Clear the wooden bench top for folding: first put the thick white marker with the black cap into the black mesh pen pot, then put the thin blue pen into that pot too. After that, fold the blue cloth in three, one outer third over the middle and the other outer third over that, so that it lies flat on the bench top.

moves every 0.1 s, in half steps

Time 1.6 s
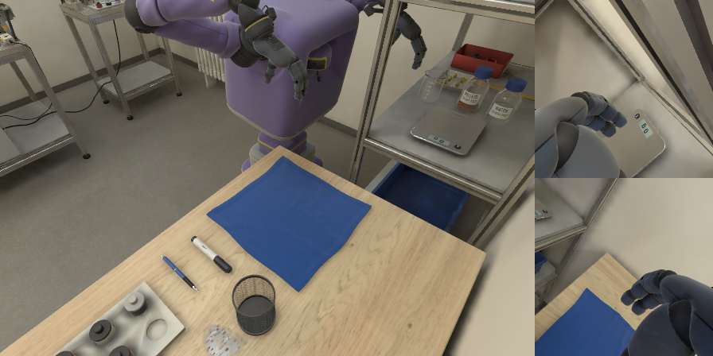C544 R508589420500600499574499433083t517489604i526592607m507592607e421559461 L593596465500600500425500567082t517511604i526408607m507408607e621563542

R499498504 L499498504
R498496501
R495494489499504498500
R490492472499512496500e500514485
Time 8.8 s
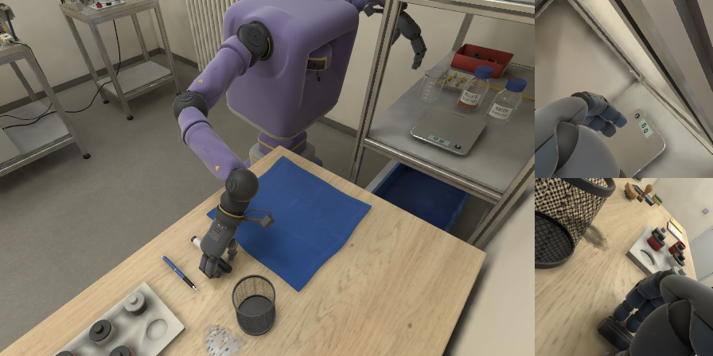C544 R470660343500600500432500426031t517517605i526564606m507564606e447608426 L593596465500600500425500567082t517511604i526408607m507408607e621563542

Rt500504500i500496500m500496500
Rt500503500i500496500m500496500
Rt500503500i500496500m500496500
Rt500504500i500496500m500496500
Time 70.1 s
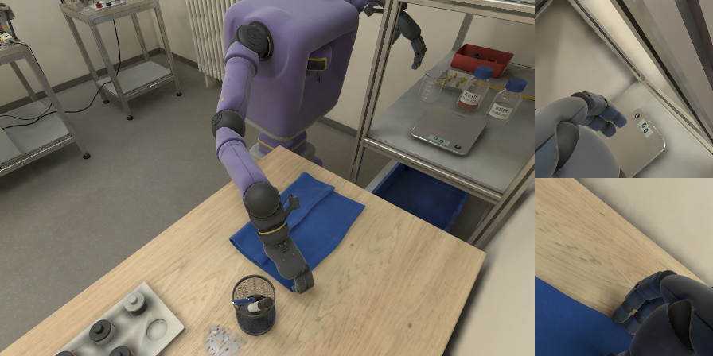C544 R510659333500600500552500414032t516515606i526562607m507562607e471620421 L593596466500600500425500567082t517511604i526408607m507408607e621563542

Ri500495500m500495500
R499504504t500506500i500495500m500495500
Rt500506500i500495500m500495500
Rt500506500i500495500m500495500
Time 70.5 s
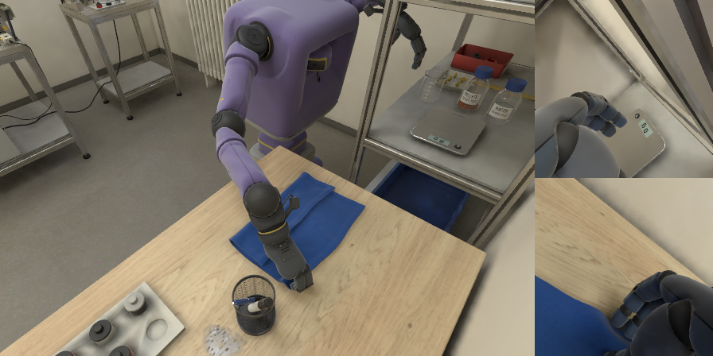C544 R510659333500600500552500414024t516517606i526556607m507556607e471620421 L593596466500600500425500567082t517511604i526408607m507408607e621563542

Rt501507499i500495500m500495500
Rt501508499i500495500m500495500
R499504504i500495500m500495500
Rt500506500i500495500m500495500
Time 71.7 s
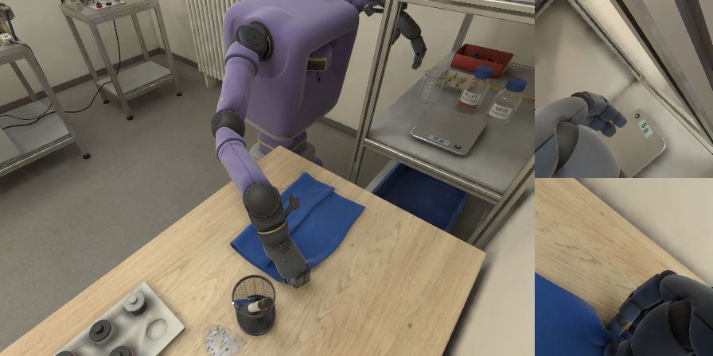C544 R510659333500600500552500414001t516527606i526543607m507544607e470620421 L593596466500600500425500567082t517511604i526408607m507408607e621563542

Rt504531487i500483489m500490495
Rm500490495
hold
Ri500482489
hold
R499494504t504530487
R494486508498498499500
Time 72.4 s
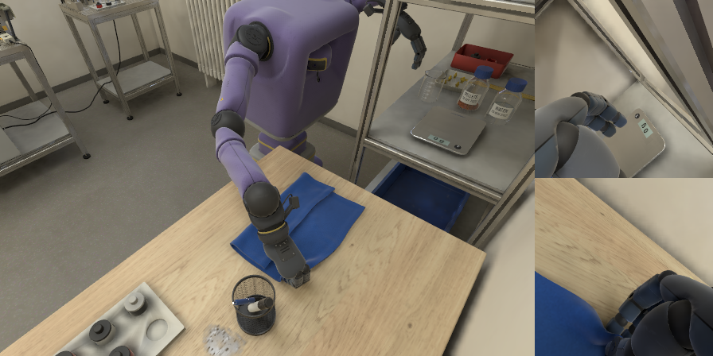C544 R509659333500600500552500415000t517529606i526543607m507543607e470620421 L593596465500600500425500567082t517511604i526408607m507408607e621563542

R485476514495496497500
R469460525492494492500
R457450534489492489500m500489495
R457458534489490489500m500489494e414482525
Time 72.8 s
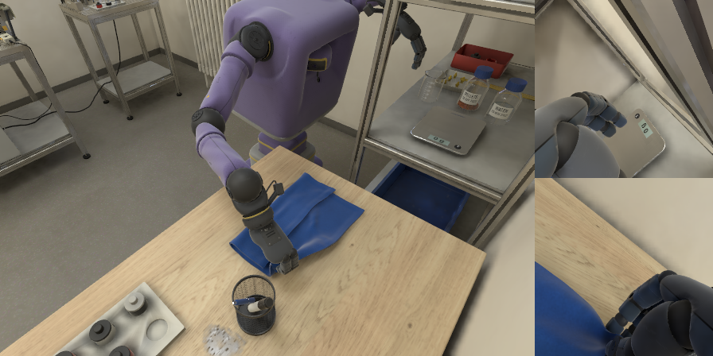C544 R503651338506600493556491418000t517529606i526544607m507544607e457620425 L593596466500600500425500567082t517511604i526408607m507408607e621563542

R465474530489492490500
R467484525492494492500
R467484525492492492500
R467484525492492492500
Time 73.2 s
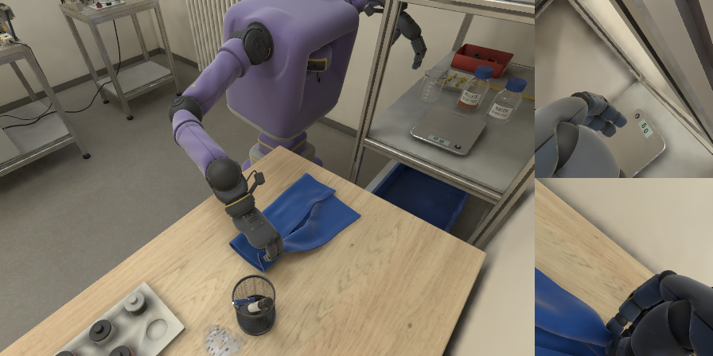C544 R497647343512598486560482422000t517529606i526544607m507544607e442614430 L593596465500600500425500567082t517511604i526408607m507408607e621563542

R471490524494494493500e460472521
R477498523495494495500e472496520
R478500520495494495500e478514520
R478500520495496495500
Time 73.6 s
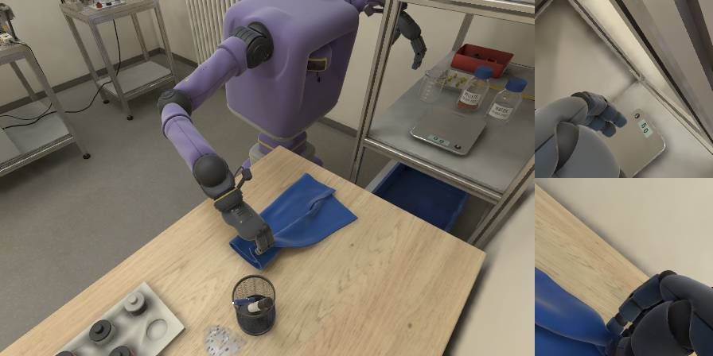C544 R492647347517597482563476426000t517529606i526544607m507544607e434611435 L593596465500600500425500567082t517511604i526408607m507408607e621563542

R477498521495496495500i500481488
R477498523495494495500
R475500523492494494500
R465510532489492490500
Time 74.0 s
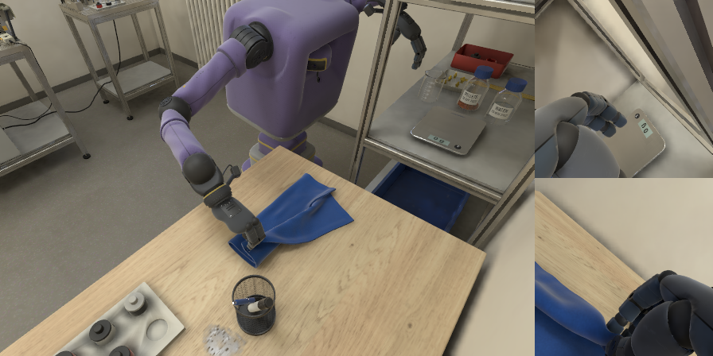C544 R487648351522595478564469430000t517529606i526544607m507544607e431620441 L593596465500600500425500567082t517511604i526408607m507408607e621563542

R455522539487488489500
R457528534487490491500
R470526527490492492500
R480520520494494493500
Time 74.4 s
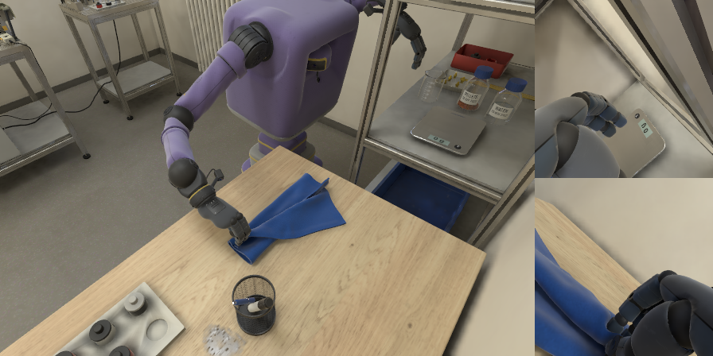C544 R479654357530591472566459438000t517530606i526544607m507544607e428633451 L593596466500600500425500567082t517511604i526408607m507408607e621563542

R487512514497496497500
R494504508
hold
hold
hold
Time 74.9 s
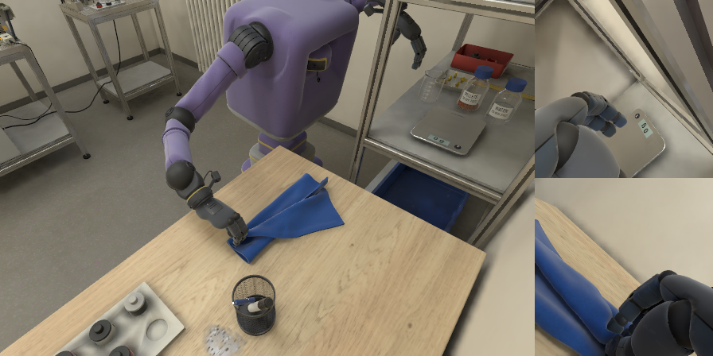C544 R478655358531591471567458439000t517530606i526544607m507544607e428635453 L593596465500600500425500567082t517511604i526408607m507408607e621563542

R506488498
R514478490
R530468480
R545462467
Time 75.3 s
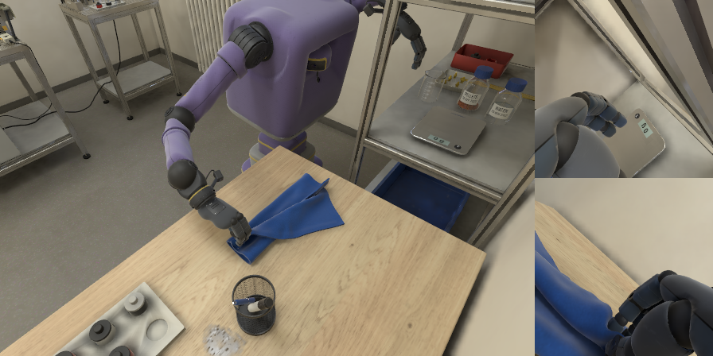C544 R481652355531591472567458439000t517530606i526544607m507544607e430633450 L593596466500600500425500567082t517511604i526408607m507408607e621563542

R558468460
R563478456
R557490458
R552500463
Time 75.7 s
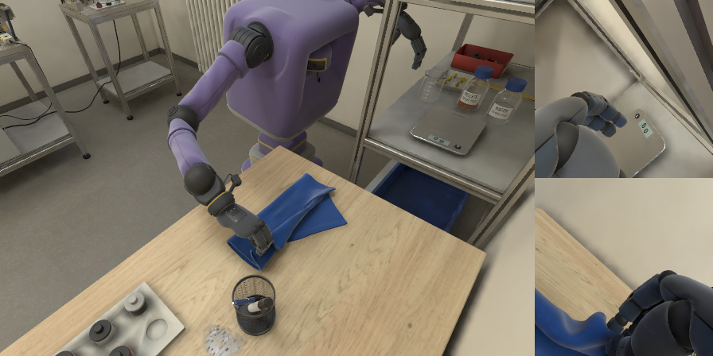C544 R494648345531591472567458438000t517530606i526544607m507544607e437626439 L593596465500600500425500567082t517511604i526408607m507408607e621563542

R547510467
R542514472
R534510481
R522504490
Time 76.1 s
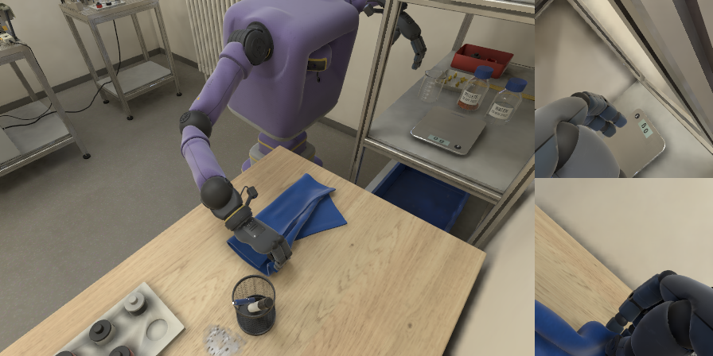C544 R503651338531591472566458438000t517530606i526544607m507544607e446627432 L593596465500600500425500567082t517511604i526408607m507408607e621563542

R510500497
hold
hold
hold
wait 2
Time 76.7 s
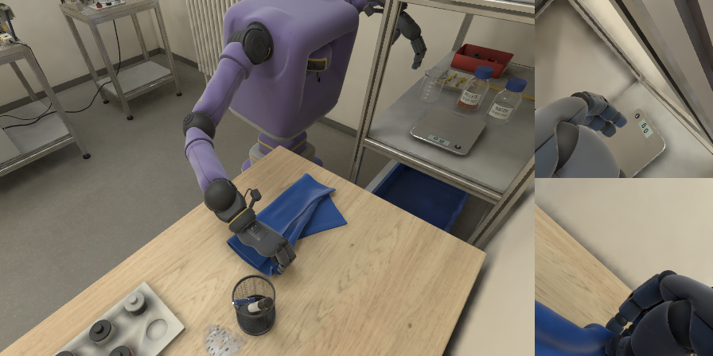C544 R504651337531591471566458438000t517530606i526544607m507544607e448627432 L593596466500600500425500567082t517511604i526408607m507408607e621563542

R500496506
hold
hold
hold
R489490511
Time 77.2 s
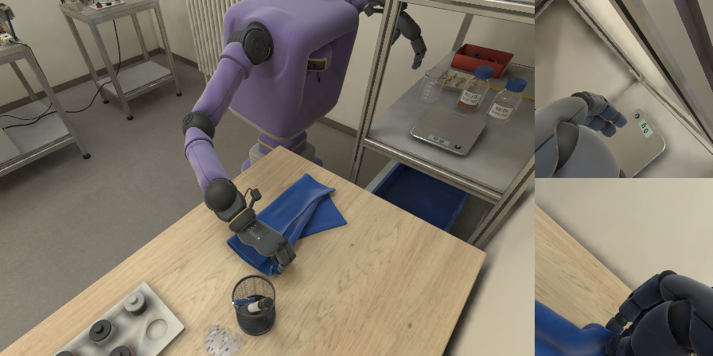C544 R504651338531591471566458438000t517530606i526544607m507544607e448627432 L593596465500600500425500567082t517511604i526408607m507408607e621563542

R477486521
R460484536e459500525
R446484547e450510538
R441494551
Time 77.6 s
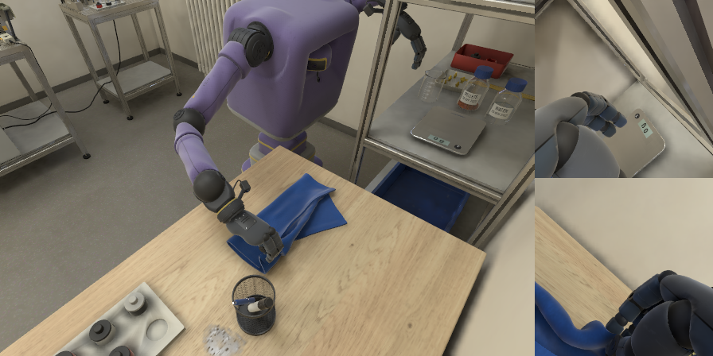C544 R496649344531591471566458438000t517530606i526544607m507544607e439627438 L593596466500600500425500567082t517511604i526408607m507408607e621563542

R445506550
R454516543
R462522535
R475520523
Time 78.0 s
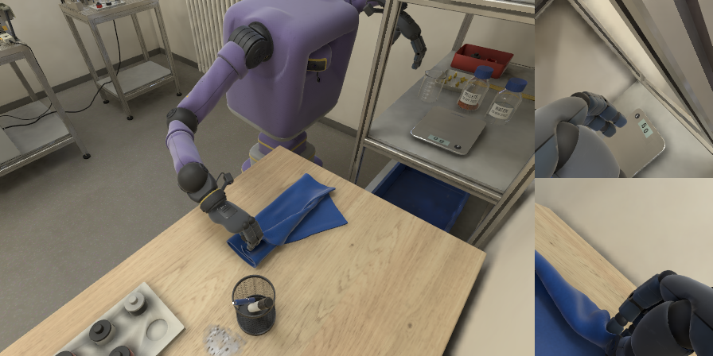C544 R486652353531591471566458439000t517530606i526544607m507544607e432632447 L593596466500600500425500567082t517511604i526408607m507408607e621564542

R485514514
hold
hold
hold
R499498504
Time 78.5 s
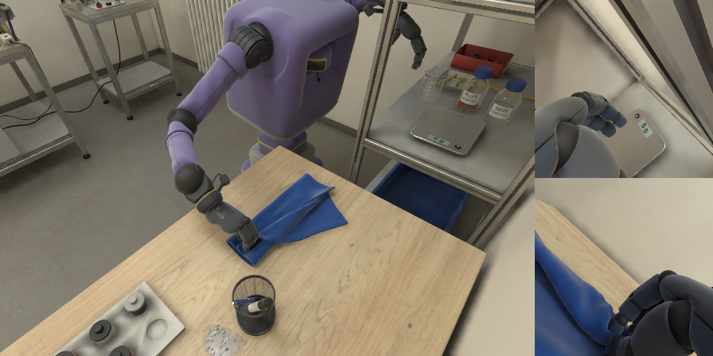C544 R484655354531591471567458439000t517530606i526544607m507544607e431634449 L593596465500600500425500567082t517511604i526408607m507408607e621564542

Ri500481488
Rt502521491i500489492m500495496
Rt500501498i500506498m500510499
Rt500486500i500518500m500517500
Rt500482500i500518500m500521500
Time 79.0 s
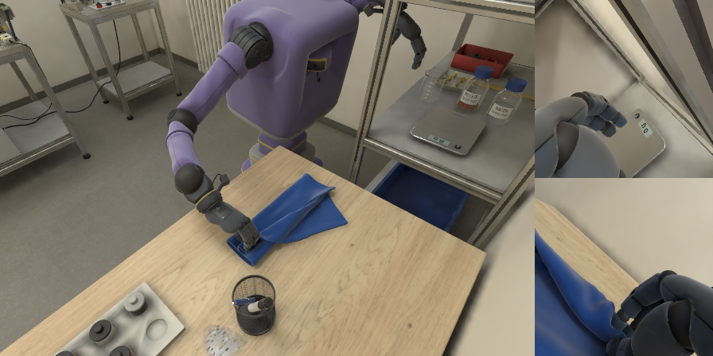C544 R484655354531591471567458439007t517529605i526551606m507551606e431634449 L593596466500600500425500567082t517511604i526408607m507408607e621564542

Rt500483501i500518500m500517500
Rt500492500i500509500m500508500
Ri500503500
hold
hold
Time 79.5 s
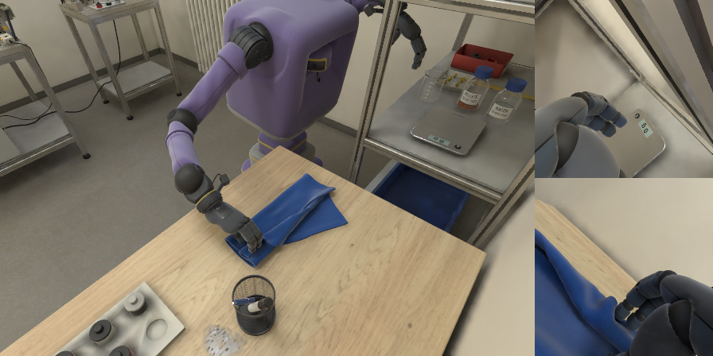C544 R484655354531591471567458439038t517514606i526567607m507567607e431634449 L593596466500600500425500567082t517511604i526408607m507408607e621564542

hold
Rt500498500
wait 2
R501494502t500499500
R499488502
R499478504
R506464509500502500500
